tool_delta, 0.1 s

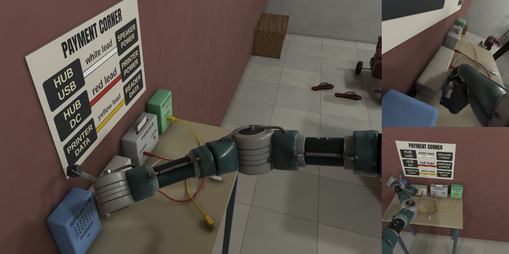R -194 670 549, -31 95 10, 33 0 94, 5, tips 16 33 107, 18 60 110, 6 45 62, -10 43 56, -22 42 51. Base. Camera 702, 0 61 79, 100 0 0

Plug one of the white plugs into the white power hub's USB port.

R497500498500500499495t504522486i506477483m500499501r500499500l500500500 B500500500
